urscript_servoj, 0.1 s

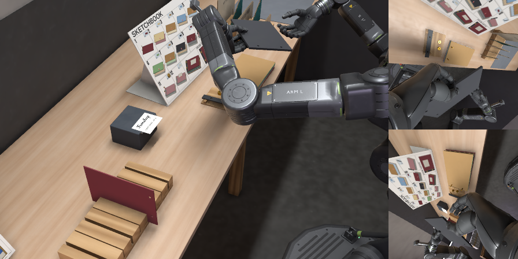R joints 39 18 -9 87 -103 83 -57, 568 -92 255, 24 95 20, 17 16 -97, 24, tips 15 27 124, 21 66 125, 4 66 125, -12 67 121, -27 69 109. L joints 71 40 -55 75 108 -77 107, 560 119 287, -7 -99 -11, -26 -9 96, 1, tips 16 -38 124, 20 -56 125, 4 -53 125, -12 -49 121, -28 -50 109. Torso joints 382. Base. Camera -339 1087 1016, 58 -48 -66, -64 -77 0
servoj([0.6764, 0.3118, -0.1514, 1.5106, -1.8012, 1.4413, -0.9942]) # right
rq_move(191) # right
set_thumb([0.015, 0.027, 0.124]) # right
set_index([0.021, 0.066, 0.125]) # right
set_middle([0.004, 0.066, 0.125]) # right
set_ring([-0.012, 0.067, 0.121]) # right
set_little([-0.027, 0.069, 0.109]) # right
servoj([1.2343, 0.6969, -0.9599, 1.3047, 1.8833, -1.3522, 1.8619]) # left
rq_move(254) # left
set_thumb([0.016, -0.038, 0.124]) # left
set_index([0.020, -0.056, 0.125]) # left
set_middle([0.004, -0.053, 0.125]) # left
set_ring([-0.012, -0.049, 0.121]) # left
set_little([-0.028, -0.050, 0.109]) # left
set_torso([0.382])
set_base([0.000, 0.000, 0.0000])

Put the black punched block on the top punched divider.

servoj([0.6752, 0.3122, -0.1510, 1.5132, -1.8007, 1.4416, -0.9933]) # right
set_thumb([0.015, 0.028, 0.124]) # right
set_little([-0.027, 0.068, 0.109]) # right
servoj([1.2236, 0.6719, -0.9482, 1.2857, 1.8979, -1.3400, 1.8429]) # left
set_thumb([0.013, -0.066, 0.110]) # left
set_index([0.020, -0.037, 0.117]) # left
set_middle([0.004, -0.044, 0.120]) # left
set_ring([-0.012, -0.047, 0.120]) # left
set_little([-0.028, -0.051, 0.109]) # left
set_base([0.000, 0.000, -0.0001])
